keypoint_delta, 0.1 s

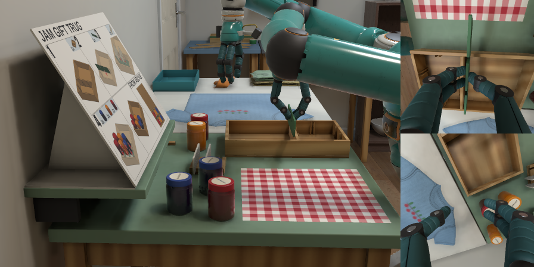R 85 251 1365, 0 100 0, -43 0 -90, 58, tips 0 -38 145, 12 37 146, -12 37 146. L 223 321 1205, 6 100 -1, -100 6 8, 0, tips 0 8 144, 12 -7 146, -12 -7 146. Base. Camera 427, 0 29 96, 100 1 0

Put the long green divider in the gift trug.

R500500500502500504498500496t500500500i500500500m500500500 L546502526505500501505500501t500473483i500521488m500521488 B500500500
